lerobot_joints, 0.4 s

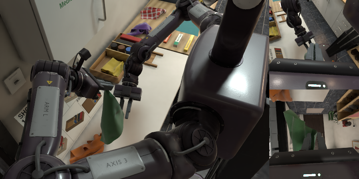R joints 74 57 -107 116 -23 26 46, 348 -5 998, -18 86 -47, -98 -20 0, 17. L joints 119 50 -113 114 -40 55 -120, 378 35 1199, -39 -66 -64, -87 49 4, 3. Torso joints 822. Base. Camera 78 494 1781, 27 -61 -74, -91 -41 0
{"right_j1.pos": 74.4, "right_j2.pos": 56.6, "right_j3.pos": -107.5, "right_j4.pos": 115.6, "right_j5.pos": -22.5, "right_j6.pos": 25.5, "right_j7.pos": 46.1, "right_grip.pos": 16, "left_j1.pos": 119.1, "left_j2.pos": 49.9, "left_j3.pos": -112.6, "left_j4.pos": 113.9, "left_j5.pos": -40.3, "left_j6.pos": 54.7, "left_j7.pos": -119.7, "left_grip.pos": 2, "t1.pos": 821.7, "forward.pos": 0.0, "left.pos": 0.0, "turn_left.pos": 0.0}

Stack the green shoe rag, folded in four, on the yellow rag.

{"right_j1.pos": 74.2, "right_j2.pos": 56.2, "right_j3.pos": -107.4, "right_j4.pos": 115.4, "right_j5.pos": -22.4, "right_j6.pos": 25.2, "right_j7.pos": 46.2, "right_grip.pos": 16, "left_j1.pos": 119.2, "left_j2.pos": 50.0, "left_j3.pos": -112.6, "left_j4.pos": 113.9, "left_j5.pos": -40.3, "left_j6.pos": 54.7, "left_j7.pos": -119.8, "left_grip.pos": 3, "t1.pos": 821.7, "forward.pos": 0.0, "left.pos": -0.1, "turn_left.pos": 0.0}
